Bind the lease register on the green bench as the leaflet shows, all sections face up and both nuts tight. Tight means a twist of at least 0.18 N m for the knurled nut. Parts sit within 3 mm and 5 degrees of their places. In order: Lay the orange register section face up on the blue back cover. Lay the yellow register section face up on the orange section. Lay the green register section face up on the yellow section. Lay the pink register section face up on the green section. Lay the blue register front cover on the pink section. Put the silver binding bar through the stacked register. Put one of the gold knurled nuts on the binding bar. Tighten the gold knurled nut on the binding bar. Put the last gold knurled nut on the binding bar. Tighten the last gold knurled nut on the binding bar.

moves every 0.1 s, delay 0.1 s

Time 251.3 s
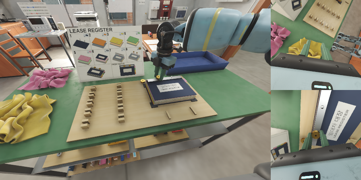C544 R532574348500600500549500413027e585512292 L395538298555579527545500411036e358543221 E493544

R500501500500555500514
R500501500500534500510
R500501500500512500500e497495499
hold
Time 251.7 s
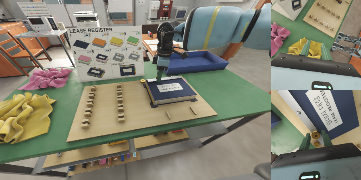C544 R532575348500600500478500402038e584510291 L395538298555579527545500411036e358543221 E493544

hold
hold
R500500500500475500500
R500499500500450500500
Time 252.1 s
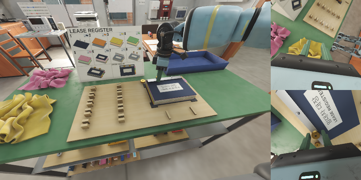C544 R532575348499600500476500403037e583509291 L395539298555579527545500411036e358543221 E493544

R500500500500441500500
R500500500500441500500
R501500500500440500500
R500500500500440501500e503507502
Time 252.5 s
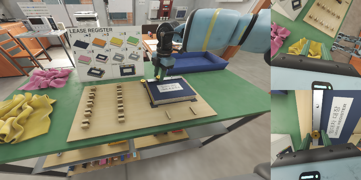C544 R532575348500600500544500410037e585513292 L395539298555579527545500411036e358543221 E493544

R500500500500440501500
R500500500500441500500
R500500500500440500500
R500500501500440501500e502505501
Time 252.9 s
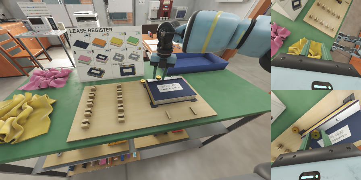C544 R532575348500600500599500490037e587517293 L395538298555579527545500411036e358543221 E493544

R500500500500440501500
R500499500500441500500
R500500500500441500500
R500501500500440500500
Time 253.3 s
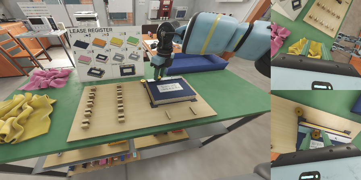C544 R532575348500600500570500571037e587519294 L395539298555579527545500411036e358543221 E493544

R500500500500440501500e501504501
R500500500500440501500
R500499500500441500500
R500500500500441500500
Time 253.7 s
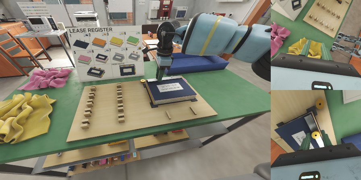C544 R532574348500600500488500599037e588521294 L395538297555579527545500411036e358543221 E493544

R500500500500440500500e500503501
R500501500500440500500
R499500500500441501500
R500500500499440500500
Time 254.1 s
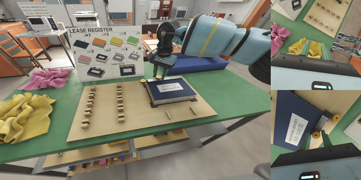C544 R532574348500600501415500552037e588524295 L395538298555579527545500411036e358543221 E493544

R500499500500440500500
R500500500500445500463e500501500
R501500500500465500500
R500500500
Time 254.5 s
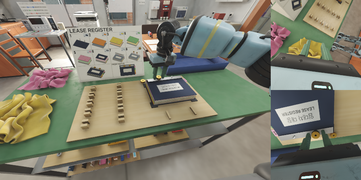C544 R532574348500600500405500469037e588526295 L395538297555579527545500411036e358543221 E493544

hold
R500500500500500500500
hold
hold
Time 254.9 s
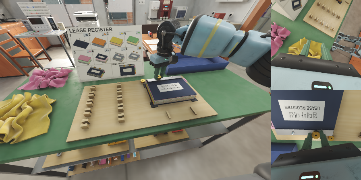C544 R532574348500600500409500458026e588525295 L395538297555579527545500411036e358542221 E493544

hold
R500500500500525500500
R500500500500550500500
R500500500500559500500
R500500500500559500500e499493499
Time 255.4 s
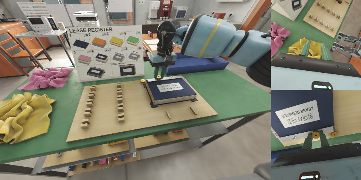C544 R532574348500600500400500493025e588525295 L395538297555579527545500411036e358542221 E493544

R500500500500559499500
R500500500500560499500
R500500500500560500500
R500500500500560500500
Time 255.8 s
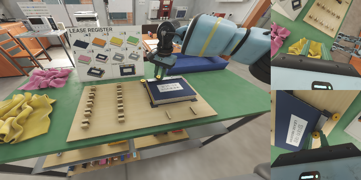C544 R532574348500600500432500573025e588523295 L395538297555579527545500411036e358543221 E493544

R500500500500560499500e497492499
R500500500499560499500
R500500500500560500500
R500500500500560500500
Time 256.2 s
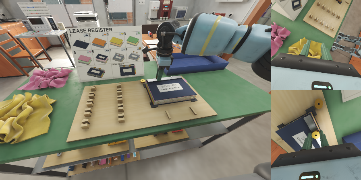C544 R532574348500600500504500600025e588521294 L395538298555579527545500411036e358543221 E493544

R500501500500559500500e498493499
R500501500500559499500
R500501500500560499500
R500501500500560499500
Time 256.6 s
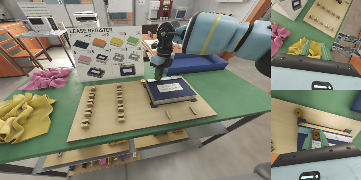C544 R532575348500600500587500550025e587519294 L395539298555579527545500411036e358543221 E493544

R500501500500560499500e496491498
R500501500499559499500
R500501500499559499500
R500501500500560499500
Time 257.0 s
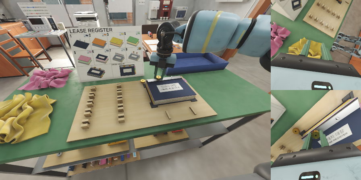C544 R532575348499600500597501474025e586515293 L395539298555579527545500411036e358543221 E493544

R500501500500560499500e495491498
R500501500499559499500
R500501500499560499500
R500501500499556499514
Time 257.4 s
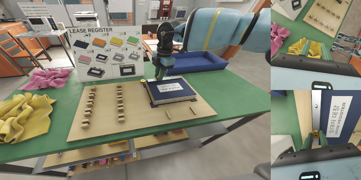C544 R532574348499600500530501405025e585512292 L395538298555579527545500411036e358543221 E493544

R500501500500535499512
R500500500500512500500
hold
hold
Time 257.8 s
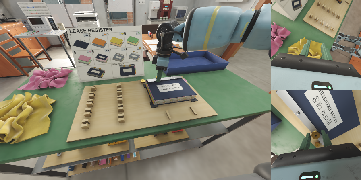C544 R532575348500600500477500403037e584510291 L395538298555579527545500411036e358543221 E493544

hold
R500500500500475500500e500500500
R500500500500450500500
R500500500500441500500
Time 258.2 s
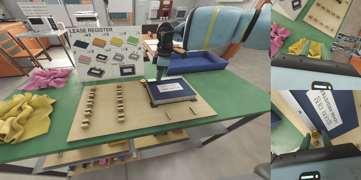C544 R532575348500600500481500402037e584510291 L395538298555579527545500411036e358543221 E493544

R500501500500441500500
R500500500500440500500
R500500500500440500500
R500500500500440501500e502506502
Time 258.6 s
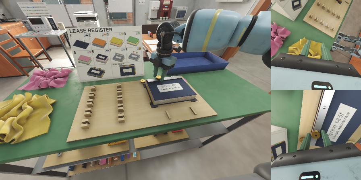C544 R532575348500600500572500430037e586514293 L395539298555579527545500411036e358543221 E493544

R500501500500441501500
R500500500500441500500
R500500500500440500500
R500500500500440501500
